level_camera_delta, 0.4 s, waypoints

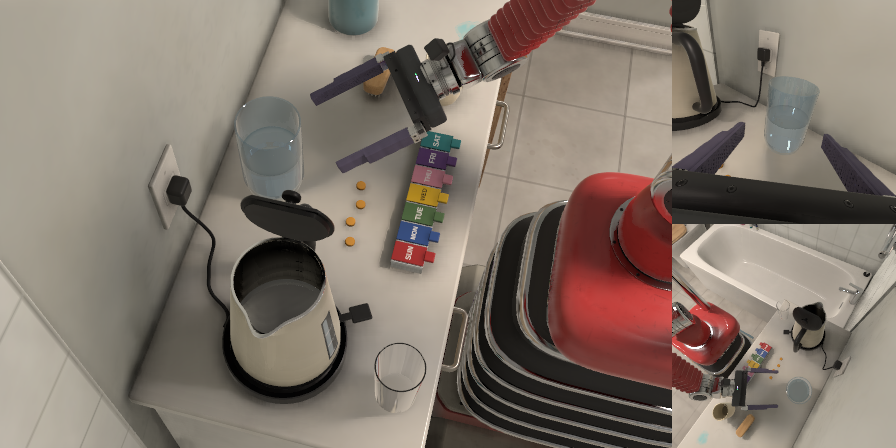R -7 1033 755, -89 35 -28, -31 -1 95, 123. Camera 1135, 0 87 49, 100 0 0

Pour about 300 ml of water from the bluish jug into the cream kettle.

R490510502499505497500
